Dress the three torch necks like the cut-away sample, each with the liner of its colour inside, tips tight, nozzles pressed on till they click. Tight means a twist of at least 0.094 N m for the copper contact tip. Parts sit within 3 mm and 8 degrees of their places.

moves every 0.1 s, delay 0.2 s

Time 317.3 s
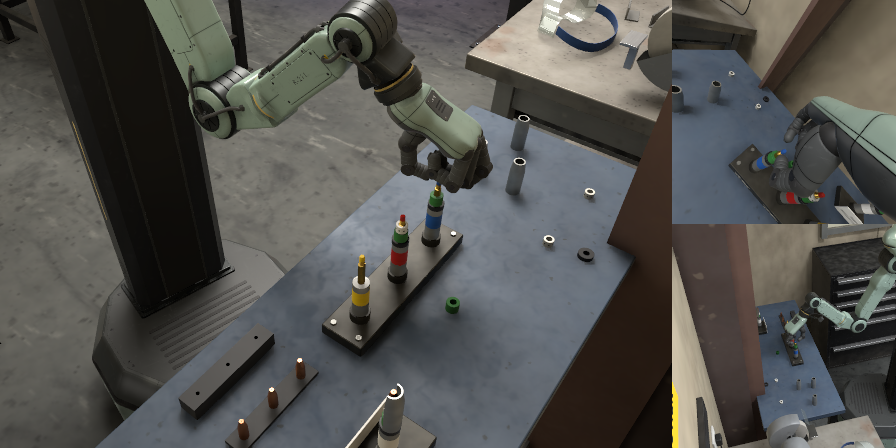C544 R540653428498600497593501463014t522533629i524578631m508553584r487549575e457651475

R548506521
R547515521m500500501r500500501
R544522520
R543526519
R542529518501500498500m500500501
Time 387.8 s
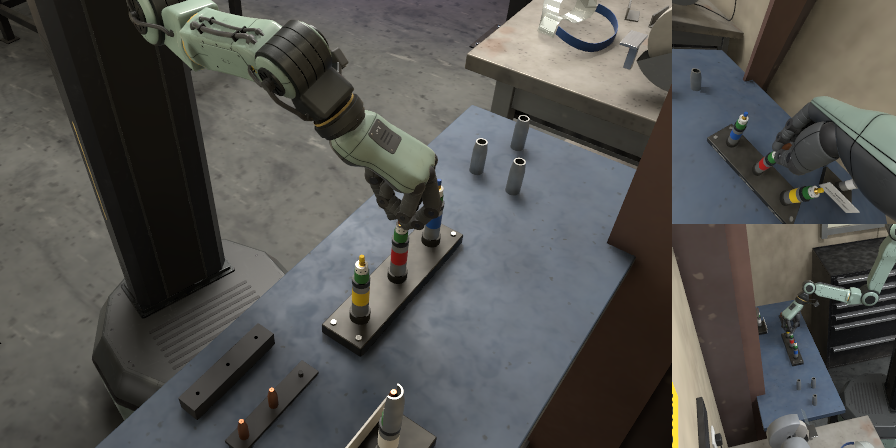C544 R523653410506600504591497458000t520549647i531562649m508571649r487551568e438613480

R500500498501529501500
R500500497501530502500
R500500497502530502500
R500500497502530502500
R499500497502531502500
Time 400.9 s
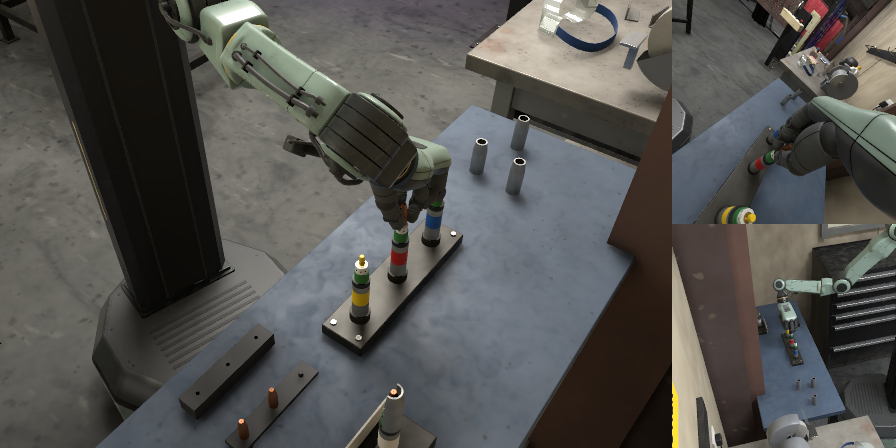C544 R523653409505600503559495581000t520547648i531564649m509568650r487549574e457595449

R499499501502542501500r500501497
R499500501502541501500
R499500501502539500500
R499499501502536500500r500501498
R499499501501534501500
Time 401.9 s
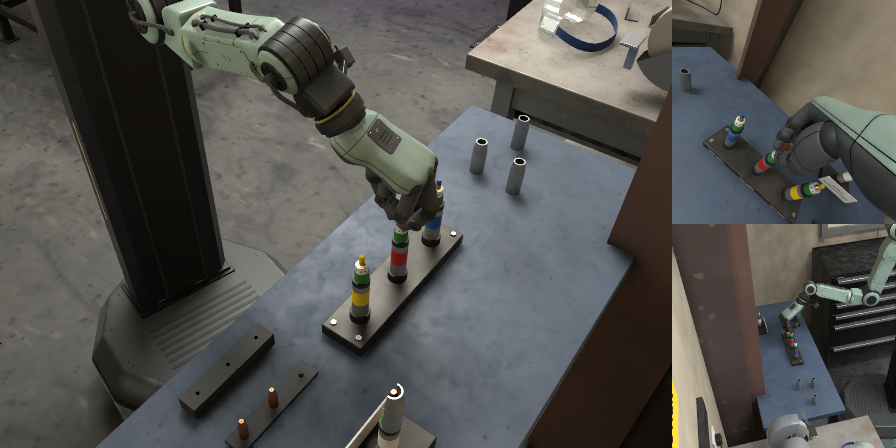C544 R523653410506600504587497451000t520548648i531565649m508568649r487551567e437613483

R499499500502529501500
R500500500502529501500
R500499500502530501500
R500499499502531502500
R500500499502533502500t499510497m500492497r499501500
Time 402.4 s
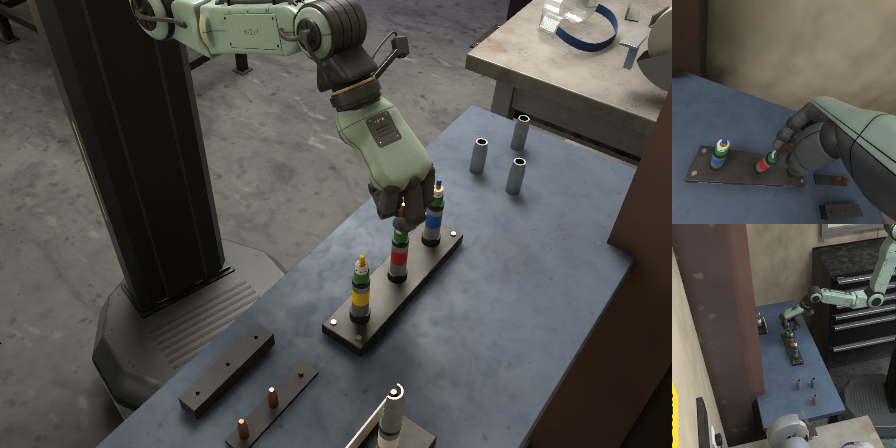C544 R524653411506600504547500412000t520548648i531565649m508568649r487551567e437614487

R499499499502534501500
R499499499503537501500
R500500499503539502500
R500500499503540502500
R499500499504542502500
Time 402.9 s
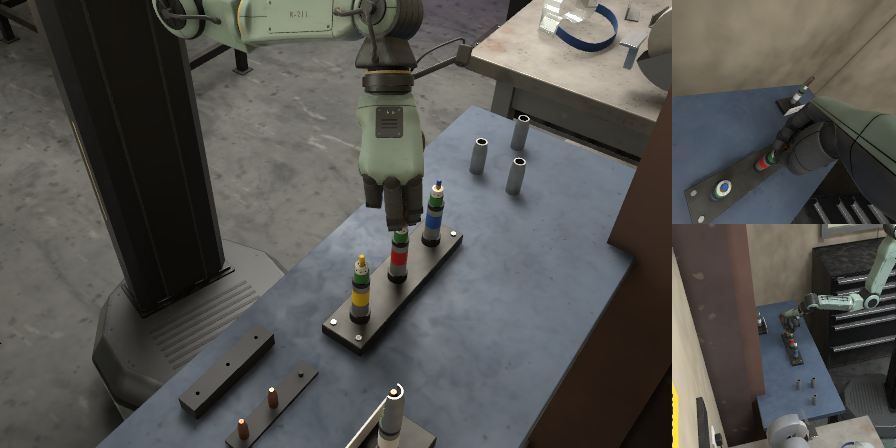C544 R524653410507600503485504401000t520547648i531564649m508567650r486552567e449611484

R499500499504540502500t499508497i499498499m500496498
R499500500503531501500t500502500i500499500m500499500
R498499500502516501500t501500500i500501500m500501500
R498499500500489500500t500499500i500501500
R498500501499467499500i500502500m500502500
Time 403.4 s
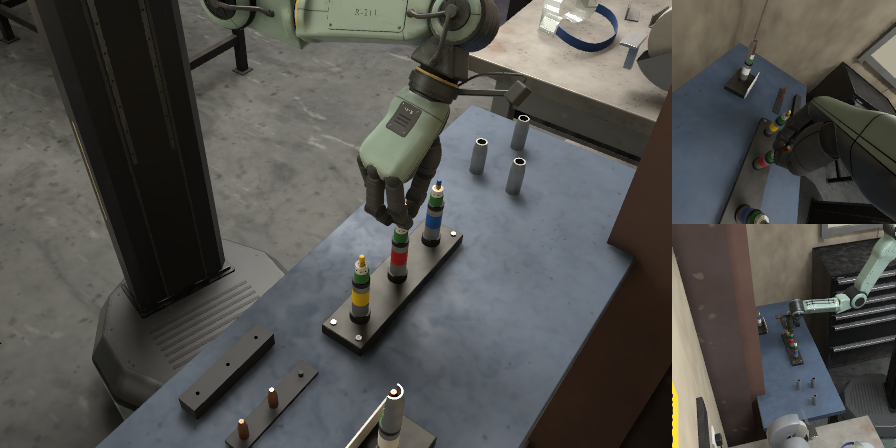C544 R525653410507600503423507436001t520545649i531564649m508567649r486552567e467602474

R498500502498458498500t500500499i500502500m500502500
R498501501498457498500t500498499i500504500m500505500
R498501501498459498500t500497499i500505500
R498501500497461498500m500503500
R498500500497463498500
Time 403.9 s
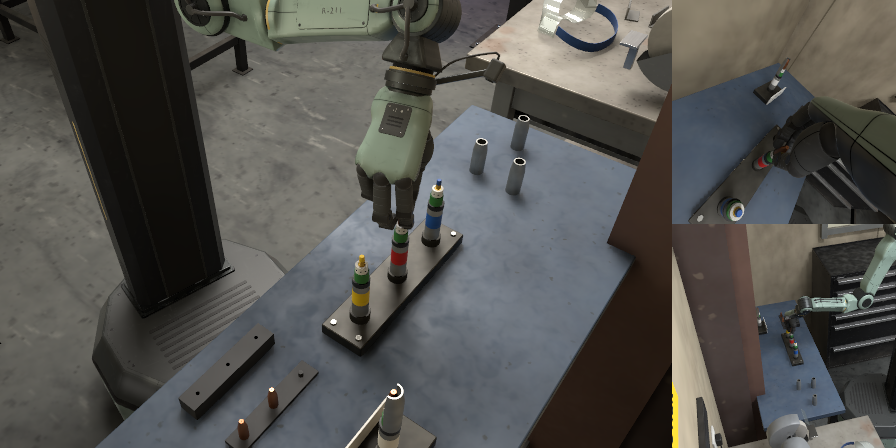C544 R524652410506600504465506407007t521543648i531568649m508570650r486552567e454609481

R499500501498465498500r500498504
R499500501498467498500t499500500i500501500r501497507
R499500500498468498500t499500501r501498507
R500500500498469498500i499500500
R500499500498469498500r500500502
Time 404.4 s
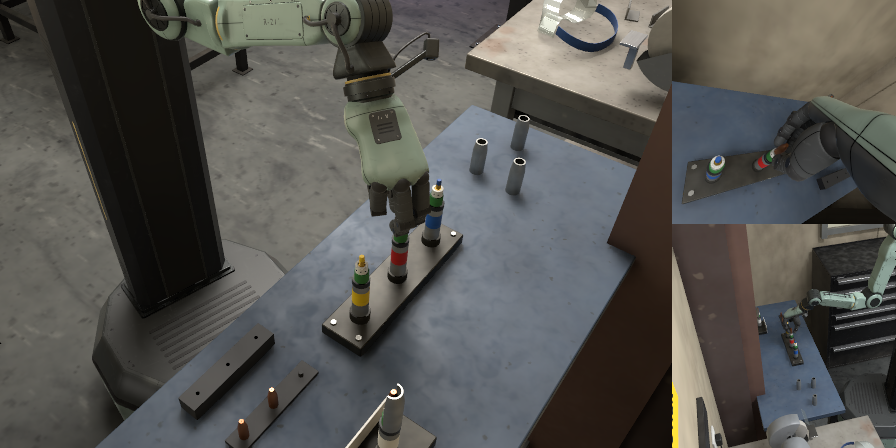C544 R523653410505600504531503405013t520540648i532572649m508573650r486550571e440613486

R500499500498470498500
R499499500498470498500
R500499500498470498500i500499500
R500499499499469498500
R500499498499469498500
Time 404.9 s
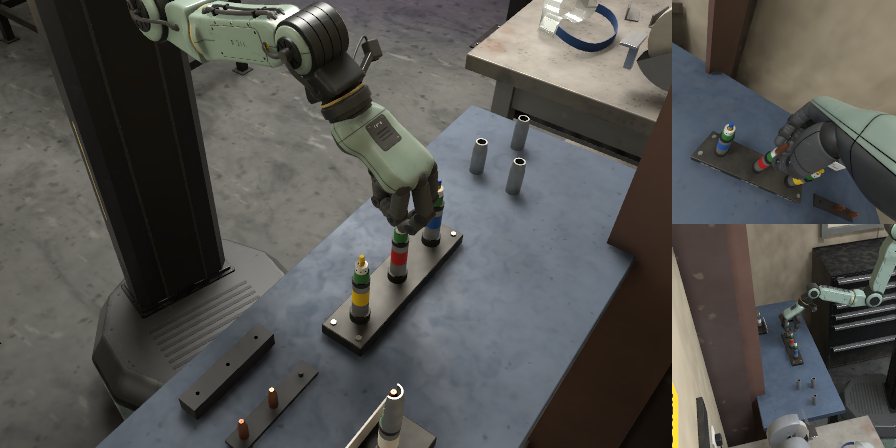C544 R523653410504600503578499437014t520540649i531573650m508573650r487549575e436614485

R500500498498468498500
R500500499498466498500
R500499499499464498500
R501499498498462498500
R501499498498460498500
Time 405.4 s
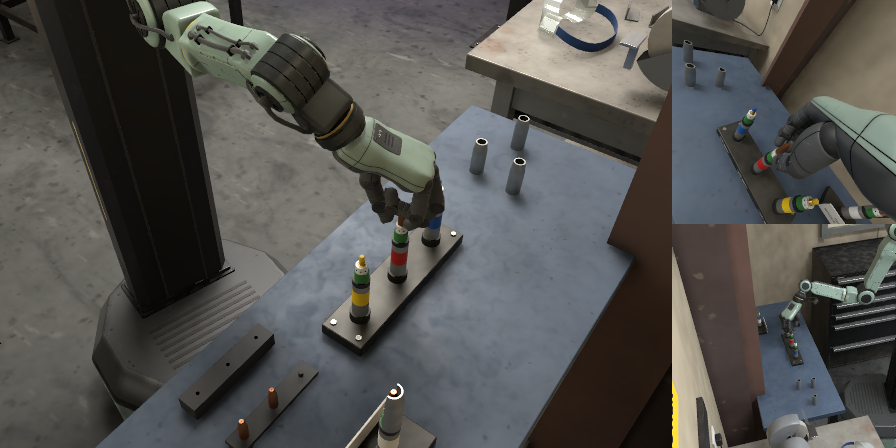C544 R523653410505600503600495492013t520540649i531572650m508573650r487549575e440611475

R501499499498459499500
R501499499498458499500
R501499499498457499500
R501499499498457499500
R501499499498458499500
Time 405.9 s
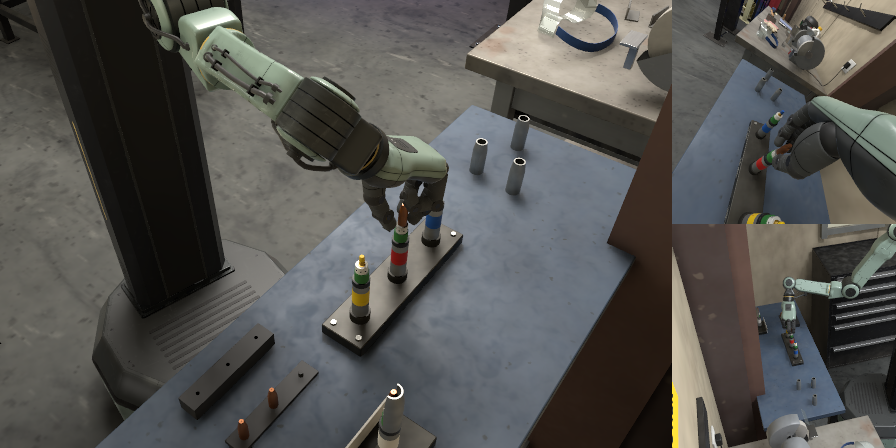C544 R523653409506600502578494563013t520540649i531572650m508573650r487549575e452601456

R502498500498460499500t500502500i500499500r500499504
R501498500498468499500t500505500i500496500
R501499501499477500500t500505500
R500500501500488500500t500505500i500496500
Rt500505500i500496500
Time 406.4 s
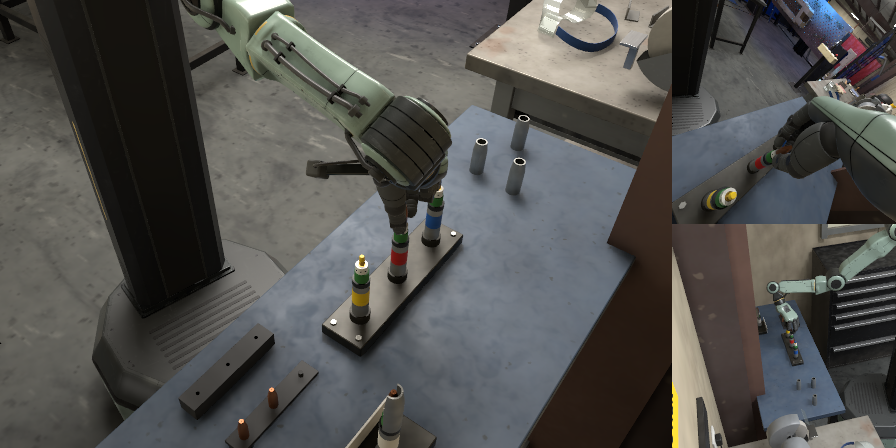C544 R523653408507600502514497599011t520542649i531571650m508573650r487548578e468585442

Rt500500499i500496500
Rt500500499i500495500
R501500500500503500500t500504499i499500500
R500500500501517501500t500509498i499499499m500497499r500501499
R499500500502533501500t500511498i499499499m500496499r500500496
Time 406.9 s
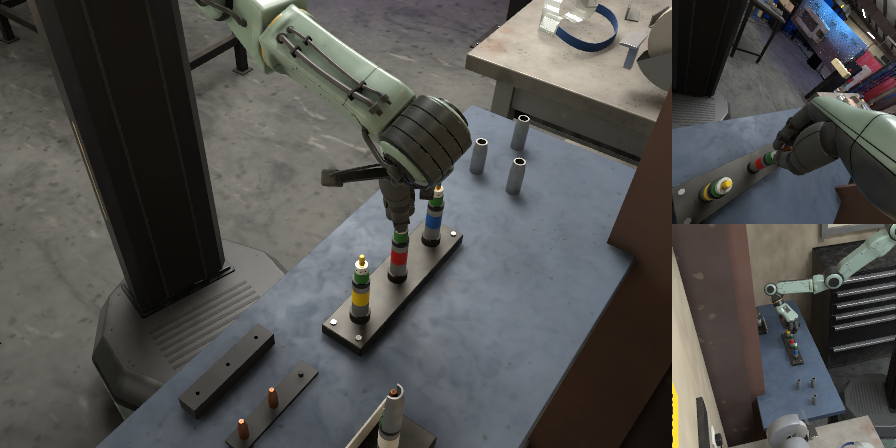C544 R523653408507600503504497600005t520545649i531564650m508573650r487548579e470582441

R499500501502540501500t500508498m500497499
R499499502502542501500t501508498r500500496
R500500502503543501500t501509497i499496498m500496498r500500497
R501500502503543501500t502510496r500500497
R500500501502543501500t502512496i499495498m499495498r500501497
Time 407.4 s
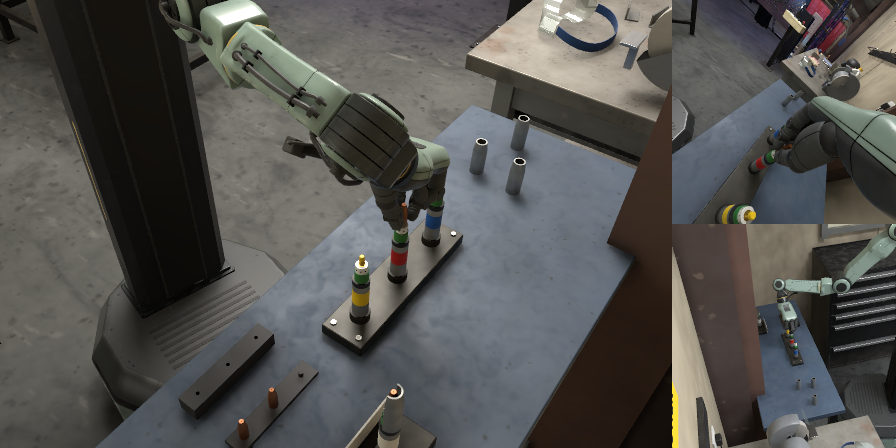C544 R523653408505600502558495582001t519548649i530565650m508572650r487548575e458595449

R500500501502541500500t502513495m499494498r500501497
R501499501502540500500r500501497
R501499501502539501500r500501497
R501500500501536501500i499495498
R501500500501534501500
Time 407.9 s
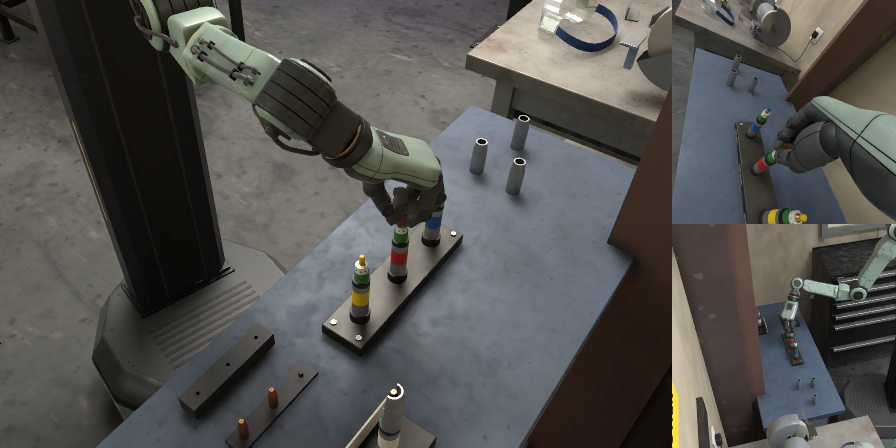C544 R522653410505600504599494515000t520549648i530564649m508571649r487549570e443608468

R501499500501533501500m500496498r500502499
R501499499501531501500
R500499499501530501500
R500499499501529501500
R500499498501529501500
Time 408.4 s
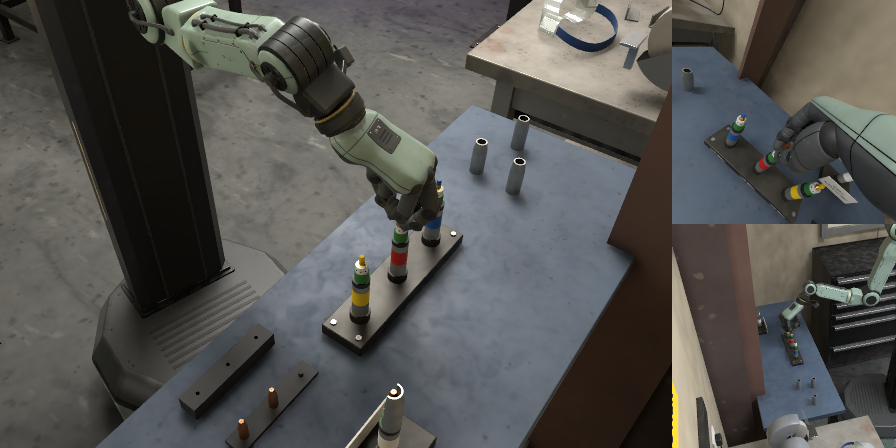C544 R523653410505600504588497452000t520549648i531564649m508570649r487552568e437613483

R500499498501529501500
R499499498501529501500
R499499498502530501500
R499499498502531502500
R499499498502532502500
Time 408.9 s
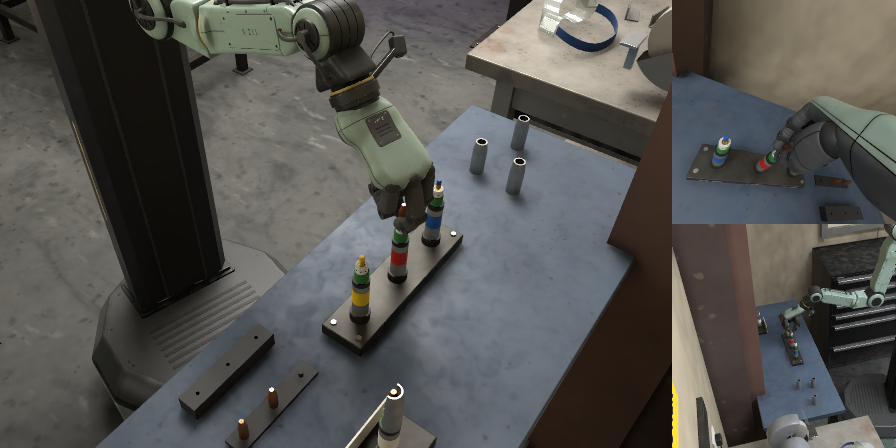C544 R524653411506600504550500413000t521550648i531564649m508571649r487552568e437614487

R498499497502534502500
R498499497503536502500t499512496
R498499498503538503500
R498499498503540503500
R497499498504542503500
